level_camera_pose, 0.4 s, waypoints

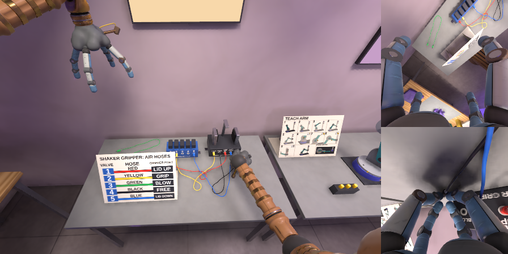R 357 934 649, 35 73 58, -34 -48 81, 16, tips 0 -18 179, 18 0 179, 0 18 179, -18 0 179. L -361 306 632, 0 100 0, 100 0 4, 195, tips 0 110 179, 110 0 179, 0 -110 179, -110 0 179. Base. Camera 964, 0 70 72, 100 0 0
R589733412535573558466452581016t500500500i500500500m500500500r500500500 L410577408500600500600500504195t500500500i500500500m500500500r500500500 B500500500

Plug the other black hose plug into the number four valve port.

R590734412536573558468452581016i500499501
